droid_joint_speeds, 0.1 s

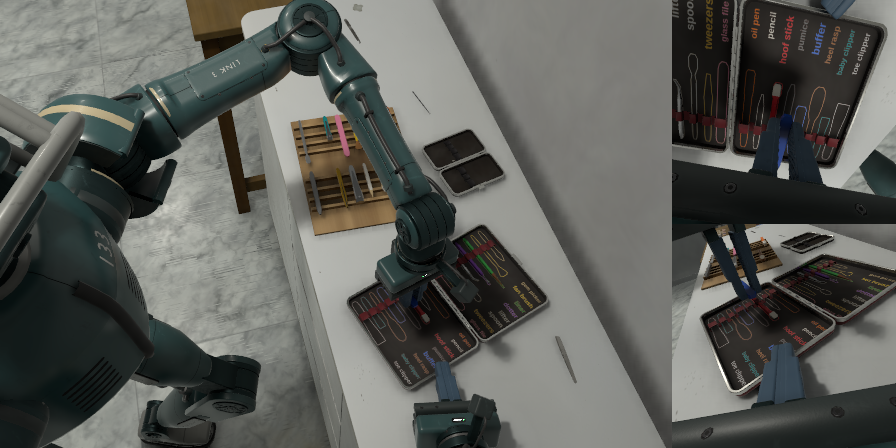R joints 63 7 -70 47 -52 64 -88, 536 100 818, -19 90 -39, 98 21 1, 0. L joints 103 44 -114 100 97 -72 2, 475 206 840, 2 -2 -100, -78 -62 0, 11. Torso joints 311. Base. Camera 422 -244 1747, -8 52 -85, 99 16 1

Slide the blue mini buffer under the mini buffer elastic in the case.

[0.01, 0.01, 0.00, 0.02, 0.00, 0.00, 0.02, 1.00, -0.11, -0.50, 0.01, -0.31, 0.03, 0.12, 0.30, 1.00, -0.006, 0.000, 0.000, 0.00]
